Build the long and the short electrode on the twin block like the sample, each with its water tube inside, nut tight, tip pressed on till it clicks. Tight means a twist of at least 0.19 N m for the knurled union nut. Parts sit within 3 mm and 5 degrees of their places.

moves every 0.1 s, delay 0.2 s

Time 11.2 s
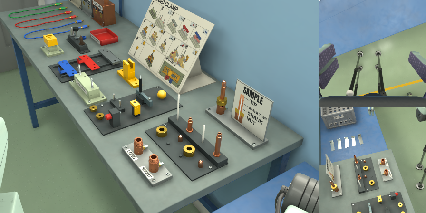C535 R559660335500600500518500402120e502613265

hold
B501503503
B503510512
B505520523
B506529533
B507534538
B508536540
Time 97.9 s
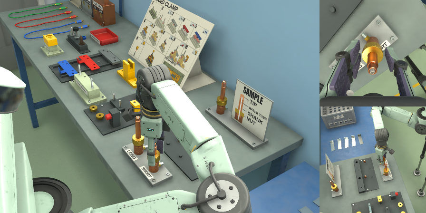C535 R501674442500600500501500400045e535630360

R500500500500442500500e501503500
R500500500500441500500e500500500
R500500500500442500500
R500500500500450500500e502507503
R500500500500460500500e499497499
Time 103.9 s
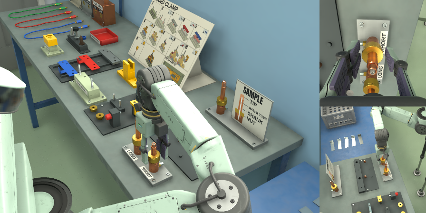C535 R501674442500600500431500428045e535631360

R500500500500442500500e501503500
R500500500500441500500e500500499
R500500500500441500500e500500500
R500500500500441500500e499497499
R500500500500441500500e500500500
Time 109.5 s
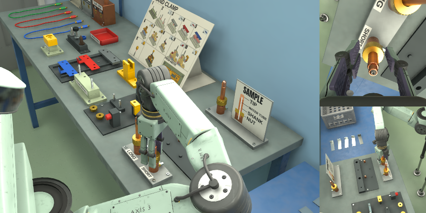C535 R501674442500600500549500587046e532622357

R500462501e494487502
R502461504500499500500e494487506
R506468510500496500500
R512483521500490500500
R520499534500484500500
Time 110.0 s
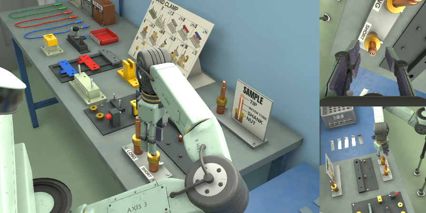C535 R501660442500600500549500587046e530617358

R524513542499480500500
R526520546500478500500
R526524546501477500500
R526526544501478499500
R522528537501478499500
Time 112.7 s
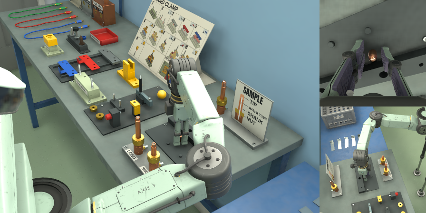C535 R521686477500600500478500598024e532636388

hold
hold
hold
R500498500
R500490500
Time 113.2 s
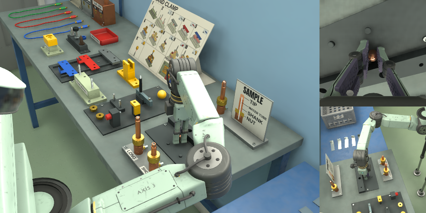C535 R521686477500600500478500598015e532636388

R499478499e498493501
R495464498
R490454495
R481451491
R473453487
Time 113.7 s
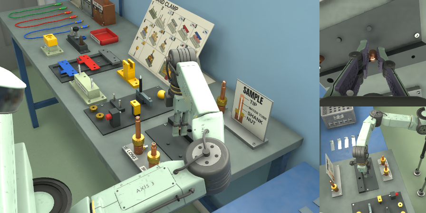C535 R519673476500600500478500598015e530630388

R466460484
R461465481
R457468479
R458470480
R463477482e495488498
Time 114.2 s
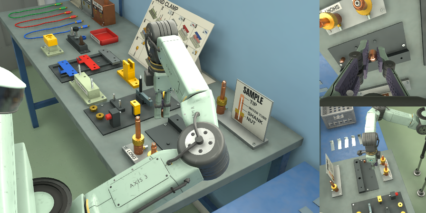C535 R502652467501600501478500598015e526618385

R468485485
R479498490
R487506494
R495507498
hold
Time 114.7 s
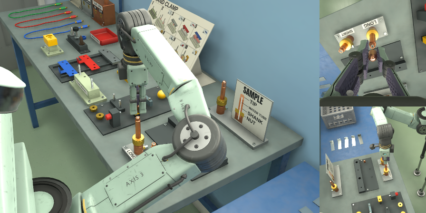C535 R488646461501600500478500598015e525614384

hold
hold
R500504500
R500508500
R500509500
R500507500
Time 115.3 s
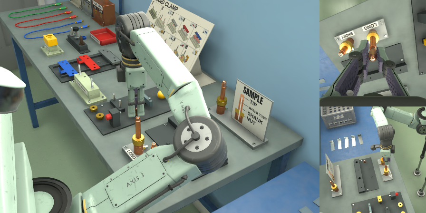C535 R487648460500600500478500598015e525615383

R500506500
R500507500
R500508500
R500509500
R500510500
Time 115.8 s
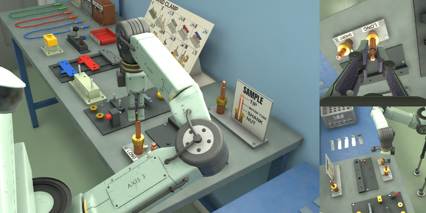C535 R487651460500600500478500598015e526616383

R501511500
R501510500
hold
R500507500
hold
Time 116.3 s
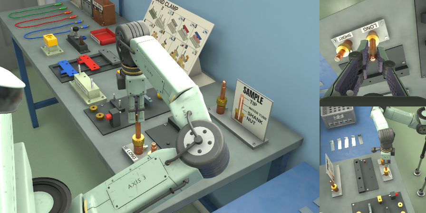C535 R487653460501600501478500598015e526617383

hold
R500503500
R500499500
hold
R500498500
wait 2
R500500500
hold
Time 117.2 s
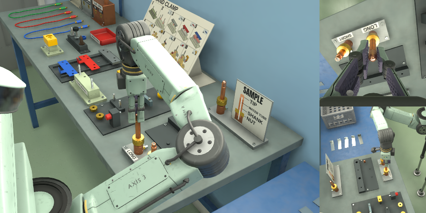C535 R487653460500600500478500598015e526617383

hold
hold
R500500500500500500517
hold
hold
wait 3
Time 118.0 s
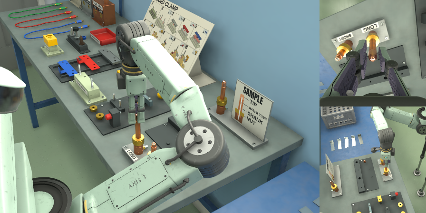C535 R487653460500600500478500598029e526617383

R500496500
R500485500
R503476499
R510474497500501500500
R521483495500502500500
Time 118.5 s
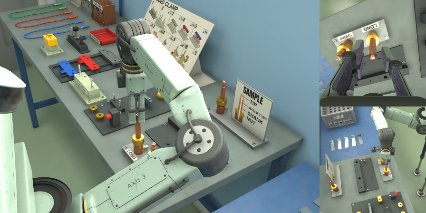C535 R488650460500600500478500598032e526616383

R533501491500504500500
R542518488500505500500
R546528486500505500500e516522475
R546532487500505500500
R547533487500506500500
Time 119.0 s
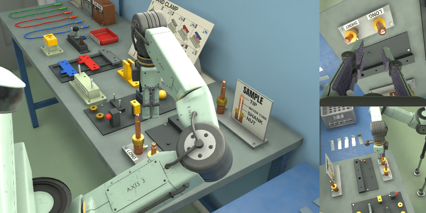C535 R502648456500600500484500599032e529618374

R547533487500506500500
R548534486500506499500
R543534487500505499500
R535532490500505499500e502505482
R525528493500504500500e500500486
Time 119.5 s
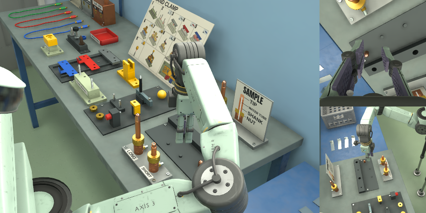C535 R527665450500600500494500600032e535629362

R515522496500503499500e501503492
R506516498500502500500
R502508500
R501502500
R500500500
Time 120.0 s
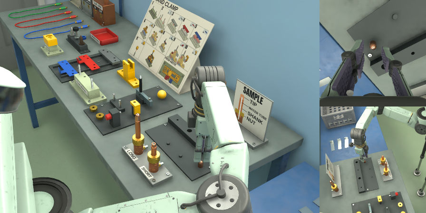C535 R536677447499600500499500600032e535631358

hold
R500502500
R500509500
R500515501
R501517501
R500515501
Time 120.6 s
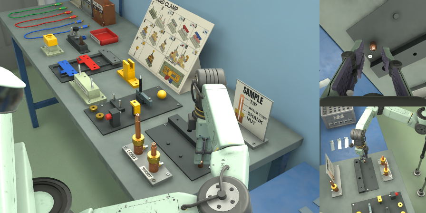C535 R536680447500600500500500600032e536632358

R500512500
R500508500
hold
hold
hold
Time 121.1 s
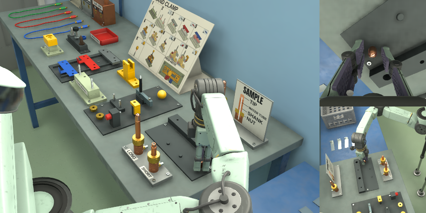C535 R536686448500600500500500600032e536635358

R500500500500500500468
hold
hold
hold
hold
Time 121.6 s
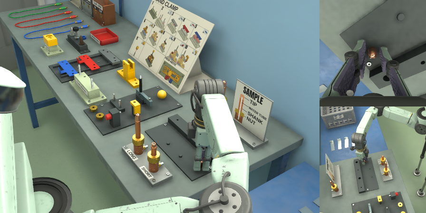C535 R536686448500600500500500600017e536635358

hold
hold
hold
R500496500
R500486500
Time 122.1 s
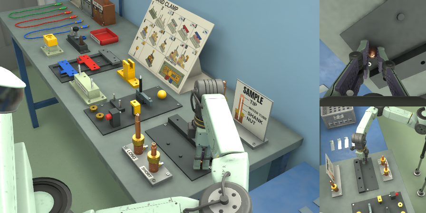C535 R536686448500600500500500600014e536635358

R497473500
R489461499
R479455497
R466458495
R457466493
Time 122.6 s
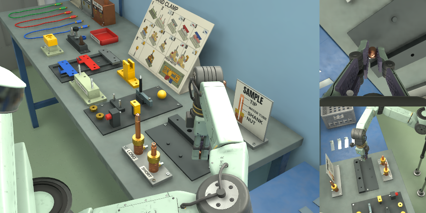C535 R534674447500600500500500600014e535630358

R450471492500500500500
R450476492e493485501
R455482493
R464489495
R474496497
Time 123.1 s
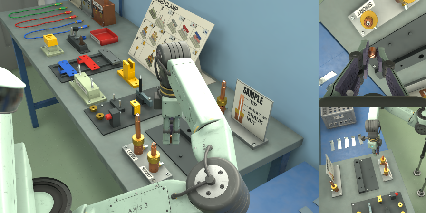C535 R509657443501600501500499600014e530617358

R484501498
hold
hold
hold
R500504500
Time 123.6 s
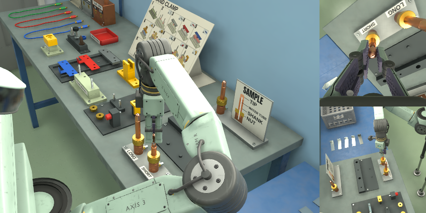C535 R501656442500600500500500600014e529615358

R499507500
R500509500
R500507500
R500507500
R500506500
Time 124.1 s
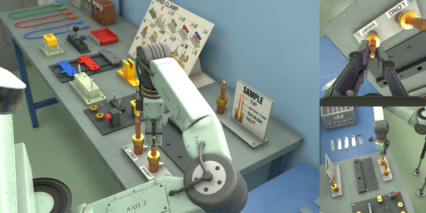C535 R501659442500600500500500600014e530616358

R500507500
R500509500
R500510500
R500511500
R500510500
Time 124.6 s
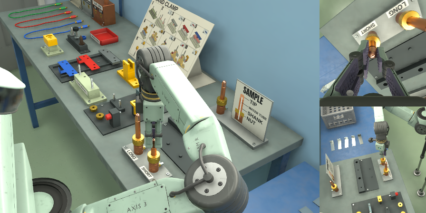C535 R501661442500600501500499600014e530617358

hold
hold
R500503500
R500499500
R500498500
hold
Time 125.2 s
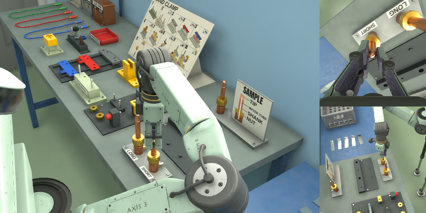C535 R501662442500600500500500600014e530617358

hold
R500500500
hold
hold
hold
R500499500500500500532
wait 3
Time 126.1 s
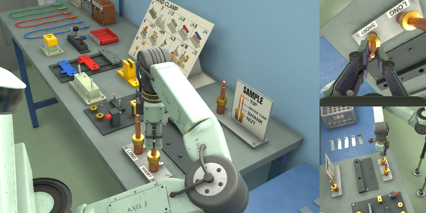C535 R501661442500600500500500600018e530617358

hold
hold
hold
hold
R500497500
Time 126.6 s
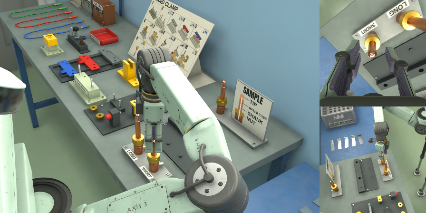C535 R501661442500600500500500600046e530617358

R500487500
R498473498
R496461495
R490456487
R482463476e491486487
R475476466
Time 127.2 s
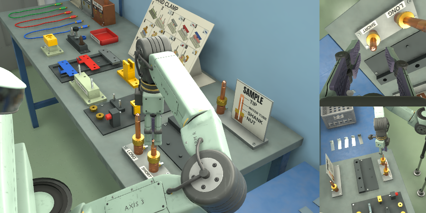C535 R500649440500600500500500600046e527611357

R470489459
R468496457
R471500461
R477501470e498503482
R484501479
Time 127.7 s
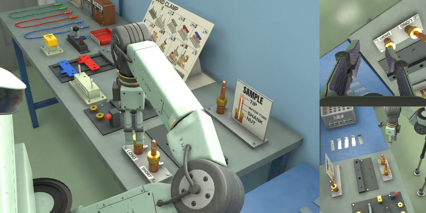C535 R486640422501600501500499600046e523608343

R490501486
R495501493
hold
hold
hold
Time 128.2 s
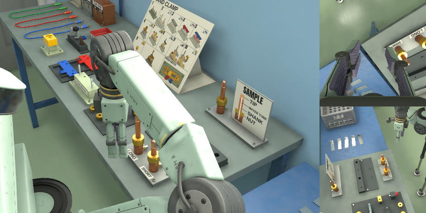C535 R480640414500600500500500600046e523609339

hold
hold
hold
hold
hold
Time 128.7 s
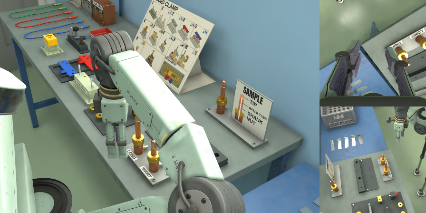C535 R480640414500600500500500600046e523609340

hold
hold
hold
